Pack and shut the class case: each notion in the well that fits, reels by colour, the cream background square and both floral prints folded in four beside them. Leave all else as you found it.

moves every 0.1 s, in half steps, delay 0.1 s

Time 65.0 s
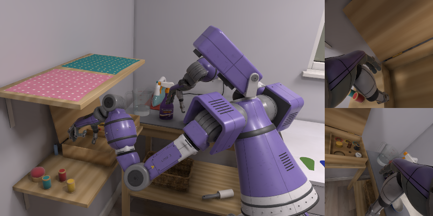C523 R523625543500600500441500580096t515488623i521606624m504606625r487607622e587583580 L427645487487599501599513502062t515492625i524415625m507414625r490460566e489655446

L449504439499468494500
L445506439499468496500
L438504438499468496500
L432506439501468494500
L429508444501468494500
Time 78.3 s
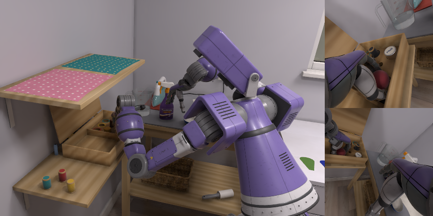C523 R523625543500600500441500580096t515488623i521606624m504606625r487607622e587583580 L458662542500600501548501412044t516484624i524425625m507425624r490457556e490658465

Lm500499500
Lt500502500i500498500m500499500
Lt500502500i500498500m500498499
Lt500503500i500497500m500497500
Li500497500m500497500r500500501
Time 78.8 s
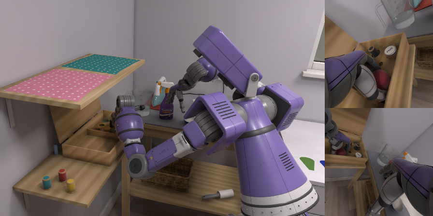C523 R523625543500600500441500580096t515488623i521606624m504606625r487607622e587583580 L458662542500600501548501412049t516487624i524423625m507423625r490457556e490658465

Lt500501500i500497500m500497500r500502504
Lt499499500r500503506
Lm499499500r500502507
Lr500501506
Lr500500504
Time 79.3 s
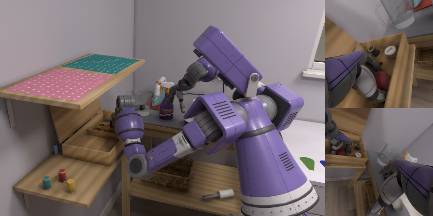C523 R523625543500600500441500580096t515488623i521606624m504606625r487607622e587583580 L458662542500600501548501412054t515488624i524419625m507419625r490460561e490658465

hold
Lm500500501r500500501
L500490498
L500472498
L500460498
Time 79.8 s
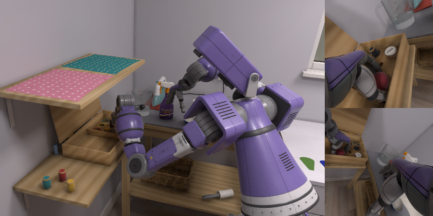C523 R523625543500600500441500580096t515488623i521606624m504606625r487607622e587583580 L458660542500600501548501412054t515488624i524419625m506419626r490460566e490658465

L500458500
L500460502
L498456502
L498468500
L500484500
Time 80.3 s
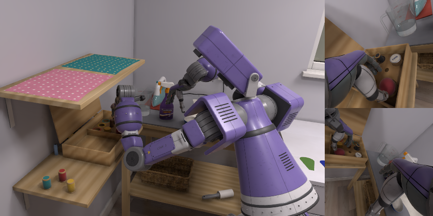C523 R523625543500600500441500580096t515488623i521606624m504606625r487607622e587583580 L457649542500600501548501412053t515488624i524419625m506419626r490460566e486653469

hold
L500500500
Lt500499500i499501500m500501500
L497498492t500495500i499505500m500505500
L495496481504498501500m500506500
L491494465509498505500t500495500i500504500
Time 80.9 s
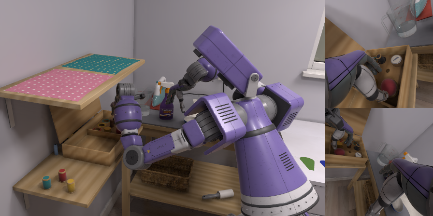C523 R523625543500600500441500580096t515488623i521606624m504606625r487607622e587583580 L457648542500600501548501412051t515487624i524421625m506420626r490460566e486652470

L486490447511500506500
L480488432513500508500t500493499i500504500m500503499r500499498
L476488423511500506500t500499500i500501500m500501500r500500501
L474492417509500505500m500499500r500500501
L473498415505500503500e516512443
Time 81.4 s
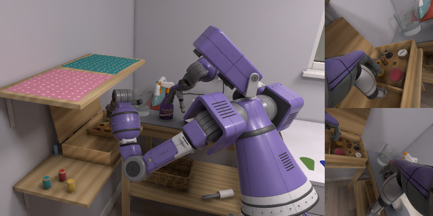C523 R523625543500600500441500580096t515488623i521606624m504606625r487607622e587583580 L453646528494599511548512413037t515479624i523426625m506427625r490460565e487655456

L472500417503502504500m500499500
L468500420501504504500
L464498422499502504500
L462500421499502504500
L462500421
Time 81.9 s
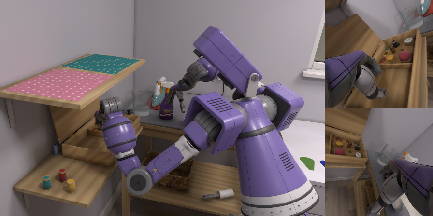C523 R523625543500600500441500580096t515488623i521606624m504606625r487607622e587583580 L444645506490599514546517413041t515481624i523425625m506425625r490460566e491657442

L463500425496502501500
L463500427494504501500
L463500427e497484480
L461500425494502499500e495482481
L459502427492502499500e491476479
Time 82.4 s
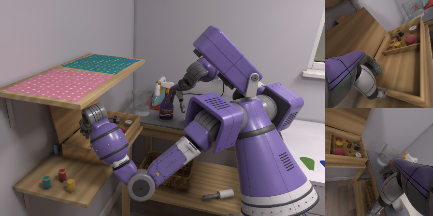C523 R523625543500600500441500580096t515488623i521606624m504606625r487607622e587583580 L434645485489599512543516411041t515481624i523425625m506425625r490460566e492654433

L459504425492502499500e492474473
L461506425492500501500e498470460
L462510423494500501500e500468458
L460514423494500501500
L464522437494500503500
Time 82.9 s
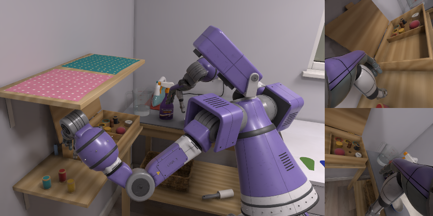C523 R523625543500600500441500580096t515488623i521606624m504606625r487607622e587583580 L423646465490599507542510410041t515481624i523425625m506425625r490460566e491647425

L473528453
L484528472
L492524487
L497516496
L500508500
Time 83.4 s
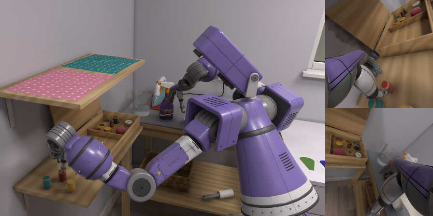C523 R523625543500600500441500580096t515488623i521606624m504606625r487607622e587583580 L417653454489599505542509410041t515481624i523425625m506425625r490460566e491645423

hold
hold
hold
L500510502
L498520502500498500500
L498526502
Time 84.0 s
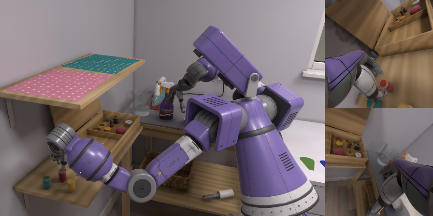C523 R523625543500600500441500580096t515488623i521606624m504606625r487607622e587583580 L417654454489599504542509410041t515481624i523425625m506425625r490460566e492646423

L498524500
L500516500
hold
hold
hold
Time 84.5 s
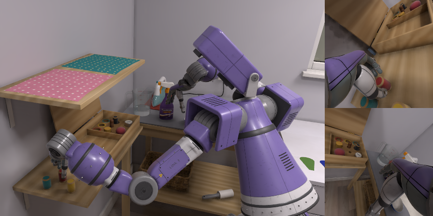C523 R523625543500600500441500580096t515488623i521606624m504606625r487607622e587583580 L417659454489599504543509410041t515481624i523425625m506425625r490460566e493648423

Lt500495500i500505500m500505500
hold
Lt500495500i500505500m500505500
Lt500496500i500505500m500505500
Lt500496500i500505500m500505500
Lt500496500i500505500m500505500
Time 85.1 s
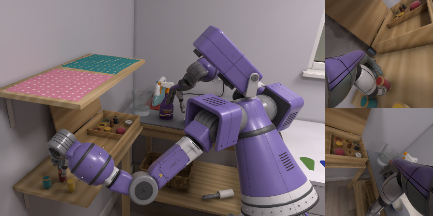C523 R523625543500600500441500580096t515488623i521606624m504606625r487607622e587583580 L417659454489599504543509410028t515475624i524432626m506432625r490460566e493648423

Lt500496500i500505500m500505500
Lt499500500i500505500m500501500
Li500506500
Lt500495499i500502499m500503499
Lt501488497i499502498m500505498r500500497
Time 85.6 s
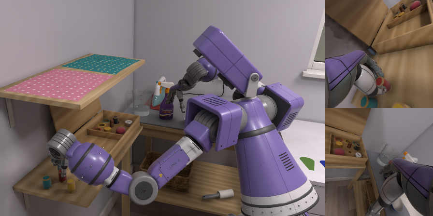C523 R523625543500600500441500580096t515488623i521606624m504606625r487607622e587583580 L417659454489599504543509410023t514475625i524439626m506435626r490460566e493648423

Lt502491498i500500499m500503499
Lt501492498i499502499m500504498r500500497
L500494500r500500497
L498482500i499504499r500500497
L498464500t500492498r500500497
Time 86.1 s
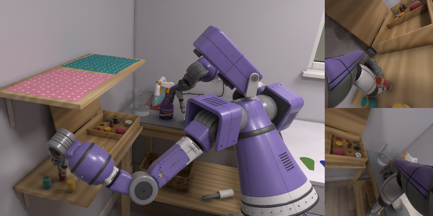C523 R523625543500600500441500580096t515488623i521606624m504606625r487607622e587583580 L417658454489599504543509410021t516473624i523437625m506435625r490460562e493648423

L499450504r500500497
L502440514505502503500r500499497
L510438529511504504500
L515448546513506506500
L516468566513508506500r500499499
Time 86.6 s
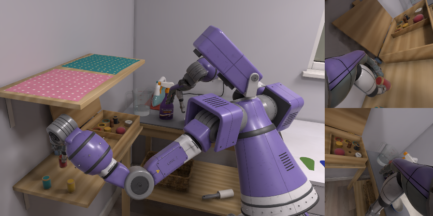C523 R523625543500600500441500580096t515488623i521606624m504606625r487607622e587583580 L418644458486599509541514410021t515473624i523437625m506435625r490459558e489643423

L515486577511512504500
L516492581508514503500t501490498m500505499r500499499
L516496579506514501500r500499499
L518496580506514501500i500504499m500506498
L518498580504514501500
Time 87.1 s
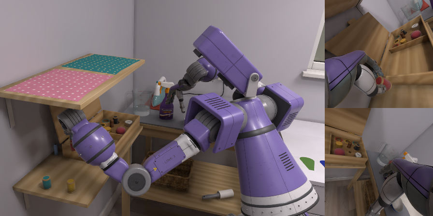C523 R523625543500600500441500580096t515488623i521606624m504606625r487607622e587583580 L422641479485597518530522407021t516472624i524437625m506435626r490457556e488644428

L516500583502516500500
L512502581502516500500i499504499e483496535
L508504582500516500500
L506506584500516500500
L506504582498518500500
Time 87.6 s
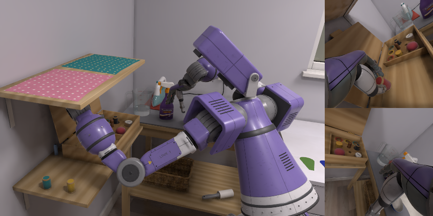C523 R523625543500600500441500580096t515488623i521606624m504606625r487607622e587583580 L426641501488597520516522404021t516472624i524438625m506435625r490457556e483643436

L506506584498518500500
L504504582498518500500
L502506585496518499500
L500506581496516501500
L500508583496516501500
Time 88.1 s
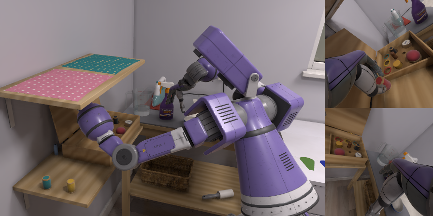C523 R523625543500600500441500580096t515488623i521606624m504606625r487607622e587583580 L427642523492598519500519402021t516472624i524438625m506435625r490457556e478638451

L498510581494514501500
L498514581490512501500
L498520583488510502500
L498528571488508502500
L500536544
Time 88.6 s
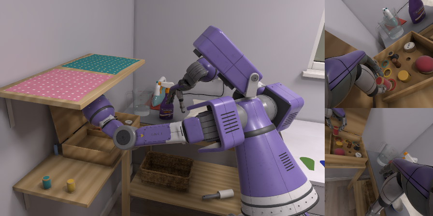C523 R523625543500600500441500580096t515488623i521606624m504606625r487607622e587583580 L427646545494599511488510401021t516472624i524438625m506435625r490457556e476631472

L501538522
L501530506500500502500
L500520502
hold
hold
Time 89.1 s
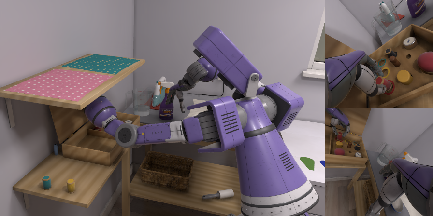C523 R523625543500600500441500580096t515488623i521606624m504606625r487607622e587583580 L427654549493599509487508401021t516472624i524438625m506435625r490457556e477632477

hold
hold
Lt499490497
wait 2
L500500498500500502500
L502500498499500506500
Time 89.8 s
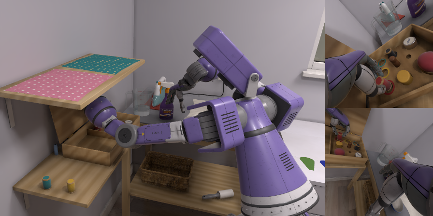C523 R523625543500600500441500580096t515488623i521606624m504606625r487607622e587583580 L427654549493599509487508401021t515472624i524438625m506435625r490457556e477632477

L502500498499500506500
hold
L498502500
L498504500
L500506500t501490498
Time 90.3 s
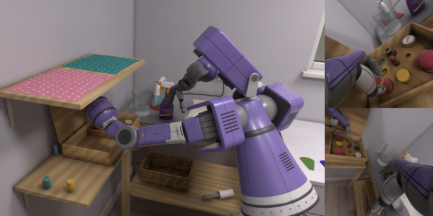C523 R523625543500600500441500580096t515488623i521606624m504606625r487607622e587583580 L427654549489599509487508401021t515472624i524438625m506435625r490457556e477633476

hold
L500504500
L500506500
L500508500
L500506498
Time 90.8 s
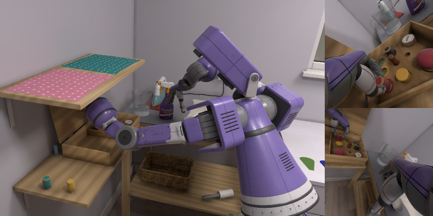C523 R523625543500600500441500580096t515488623i521606624m504606625r487607622e587583580 L427656549489599509487508401021t515472624i524438625m506435625r490457556e477634476

L500506498
L502506498
L502506500
hold
hold
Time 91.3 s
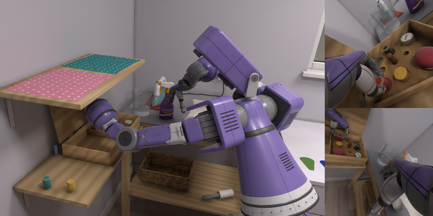C523 R523625543500600500441500580096t515488623i521606624m504606625r487607622e587583580 L427657548489599509487508401021t515472624i524438625m506435625r490457556e478635475

hold
Lt500495499i500502500m500503499
Lt501500500i500501500m500501500
Lt500501500i500499500m500499500
Lt500501500i500498500m500498500
Lt500502500i500497500m500497500
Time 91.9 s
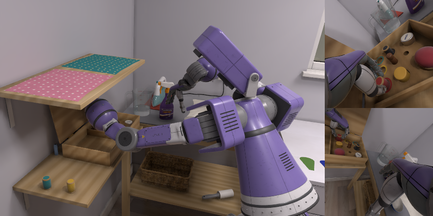C523 R523625543500600500441500580096t515488623i521606624m504606625r487607622e587583580 L427657549489599509487508401023t516474625i524437626m506435626r490457556e478635475

Lt500503500i500497500m500497500
Lt500505500i500493500m500495500r500501504
Lt500503500r500501505
Lr500501505
Lr500501505
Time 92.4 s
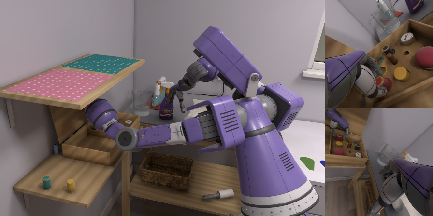C523 R523625543500600500441500580096t515488623i521606624m504606625r487607622e587583580 L427657549489599509487508401034t515478624i524430626m506429626r490458559e478635475

Lr500501505
Li500499500r500501504
hold
hold
L500492500
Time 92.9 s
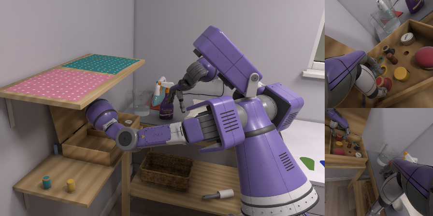C523 R523625543500600500441500580096t515488623i521606624m504606625r487607622e587583580 L427657549489599509487508401035t515479624i524428626m506428626r490460566e478635475

L498480500
L498470500
L500468500
L500468500
L500470498
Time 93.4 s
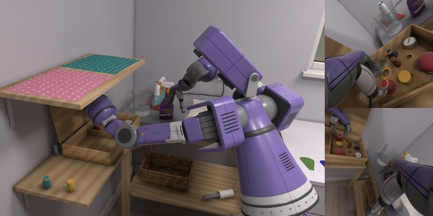C523 R523625543500600500441500580096t515488623i521606624m504606625r487607622e587583580 L427651549489599509487508401035t515479624i524428626m506428626r490460566e477632476

L500476498
hold
hold
hold
L502498488502498500500t500503500i500497500m500497500
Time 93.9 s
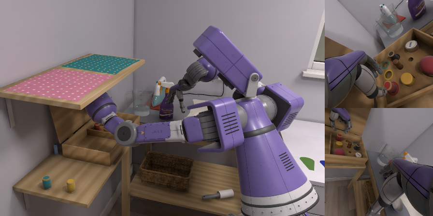C523 R523625543500600500441500580096t515488623i521606624m504606625r487607622e587583580 L427647548489599509487508401035t515479624i524428626m506428626r490460566e476630477

L504498473504496497500
L505496455505492495500
L507494440507490495500
L507496424508488497500
L508496414506486497500
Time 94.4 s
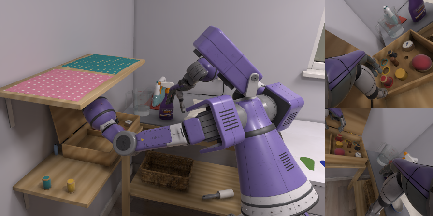C523 R523625543500600500441500580096t515488623i521606624m504606625r487607622e587583580 L429646538491599513493512401041t515481624i524425626m506425626r490460566e476635467

L507496410504484497500
L509498410502482498500
L507500412502482498500e521520424
L505500412502484498500
L505500410502484498500
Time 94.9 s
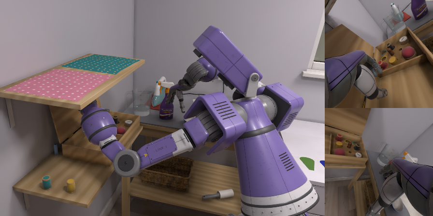C523 R523625543500600500441500580096t515488623i521606624m504606625r487607622e587583580 L430645514490598515509516402041t515481624i524425626m506425626r490460566e480641445

L505500412502484498500
L503500411502484498500
L503500411499484496500
L503502409497484496500
L503504411497484496500
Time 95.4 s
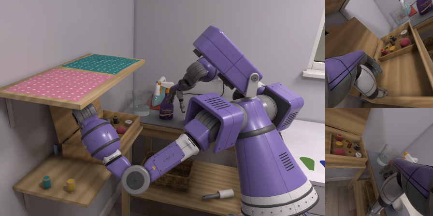C523 R523625543500600500441500580096t515488623i521606624m504606625r487607622e587583580 L431645490489598515524517404041t515481624i524425626m506425626r490460566e488646429

L501504413495482497500e525518478
L501506413493482497500
L499506411493484497500
L499506409493488497500
L499506411493490497500e521490463
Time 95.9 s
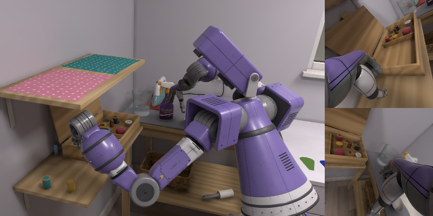C523 R523625543500600500441500580096t515488623i521606624m504606625r487607622e587583580 L432646467488599510538514408041t515481624i524425626m506425626r490460566e494650423

L497508411494492499500e522486456
L495510410494496501500e524482454
L494516416494500501500e519486465
L494522430494500501500
L493526453
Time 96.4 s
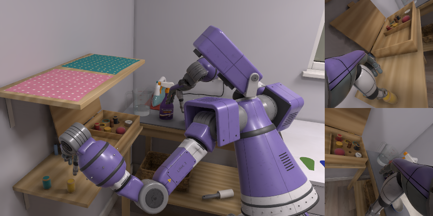C523 R523625543500600500441500580096t515488623i521606624m504606625r487607622e587583580 L431649444488599505542510410041t515481624i524425626m506425626r490460566e500647412

L494526475
L497522490
L498512498
hold
hold
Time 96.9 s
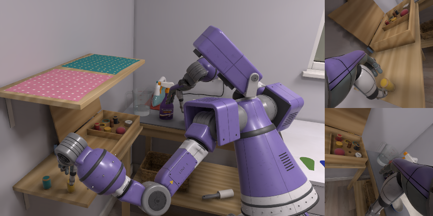C523 R523625543500600500441500580096t515488623i521606624m504606625r487607622e587583580 L429654439488599504542509410041t515481624i524425626m506425626r490460566e502648411

hold
L501506504
L501514506
L503516504
L502516502
L500518500
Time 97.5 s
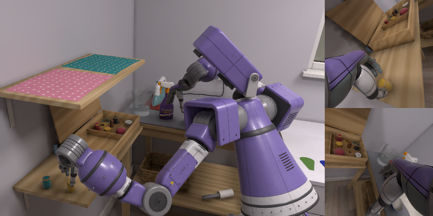C523 R523625543500600500441500580096t515488623i521606624m504606625r487607622e587583580 L430656440488599504542509410041t515481624i524425626m506425626r490460566e503649412

L500518500
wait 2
L500500500
hold
Lt500496500i500504500m500504500
Lt500494500i500506500m500506500
hold
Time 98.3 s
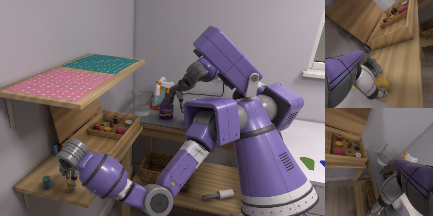C523 R523625543500600500441500580096t515488623i521606624m504606625r487607622e587583580 L430659440488599504542509410040t515481624i524426626m506426626r490460566e504651412

Lt500495500i500506500m500506500
Lt500496500i500506500m500506500
Lt500496500i500506500m500506500
Lt500495500i500506500m500506500
Lt499500500i500506500m500501499
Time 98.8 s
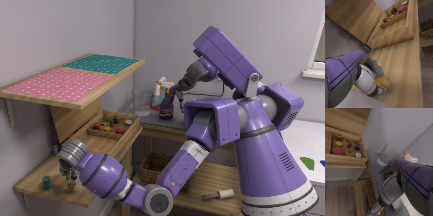C523 R523625543500600500441500580096t515488623i521606624m504606625r487607622e587583580 L430659440488599504542509410024t516474625i524435626m506434626r490460566e504651412

Li500506500
Lt500496499i499502499m500504498
Lt501490498i499502499m500506499r500500499
Lt501488498m500506499r500500497
hold
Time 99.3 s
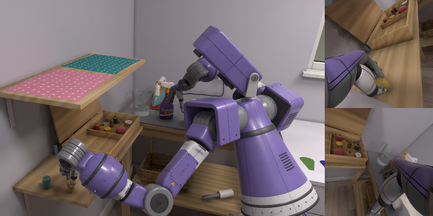C523 R523625543500600500441500580096t515488623i521606624m504606625r487607622e587583580 L430659440488599504542509410021t515474625i524440626m506436626r490460566e504651412

L500498500t501490498i499503499r500500497
L500488500t501491498r500500497
L500476502
L499458504502500500500r500500497
L499444508504500501500
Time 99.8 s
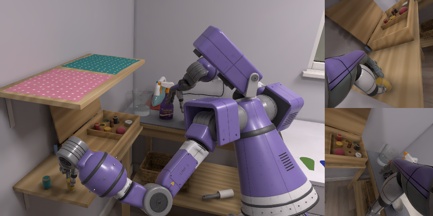C523 R523625543500600500441500580096t515488623i521606624m504606625r487607622e587583580 L430656440488599504542509410020t516473625i524439626m506436626r490460561e504650412

L502438524507500503500
L502444544511502504500t500491498r500499498
L497460563511504504500
L493478574511506504500
L494488580509508505500
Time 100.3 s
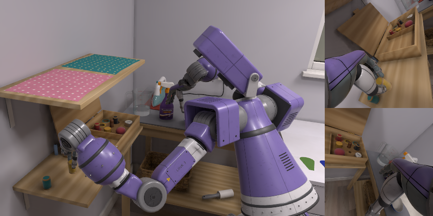C523 R523625543500600500441500580096t515488623i521606624m504606625r487607622e587583580 L430643449485598511540516410020t516473625i524439626m506436626r490459558e498646413

L494494580508510503500t500490498i500504499m500507498r500499500
L494494584507510503500t500489497m500507497r500499499
L496496581506510501500t500488497i499505498
L498498583504512501500r500499499
L498500583504512501500
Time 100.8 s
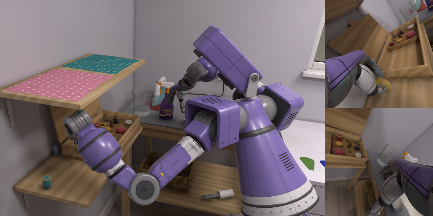C523 R523625543500600500441500580096t515488623i521606624m504606625r487607622e587583580 L428640471484597518532522408020t516473625i524440626m507436626r490458557e494644417

L498498585504512501500
L498498581502512502500
L498498585500512502500
L498500585500512500500
L500500585500512500500
